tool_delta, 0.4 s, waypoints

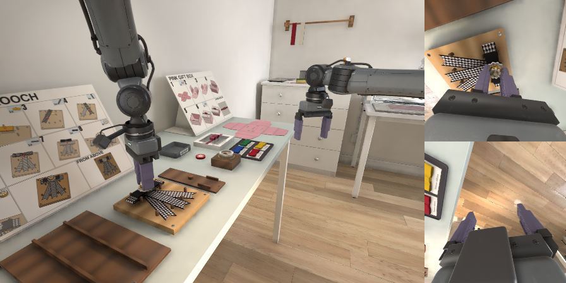R 354 270 796, 0 100 0, 98 0 17, 94. L -172 296 517, 0 100 0, -59 0 81, 26. Base. Camera 344, 0 34 94, 100 1 0

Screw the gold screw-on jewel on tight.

R500500500 L500499500500500528494 B500500500
